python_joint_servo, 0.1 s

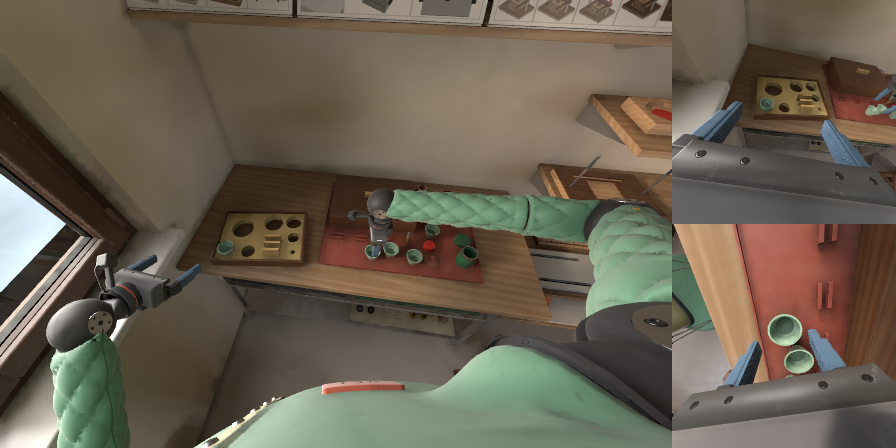R joints 45 54 -78 113 57 -78 -17, 598 -260 88, 0 0 -100, 97 -24 -1, 66. L joints -20 12 15 141 43 -67 -23, 532 295 287, 78 -37 -50, -43 -90 0, 110. Torso joints 913. Base. Head -13 52. Camera 131 -19 865, 60 -14 -79, -22 -97 0
right.servo_j([0.792, 0.947, -1.355, 1.970, 0.993, -1.353, -0.294])
right.gripper.move(0.066)
left.servo_j([-0.348, 0.208, 0.258, 2.459, 0.747, -1.169, -0.407])
left.gripper.move(0.110)
torso.move(0.913)
base.move(0.000, 0.000, 0.000)
head.move(-0.226, 0.909)

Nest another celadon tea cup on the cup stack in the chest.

right.servo_j([0.785, 0.943, -1.358, 1.958, 0.985, -1.342, -0.298])
head.move(-0.224, 0.908)
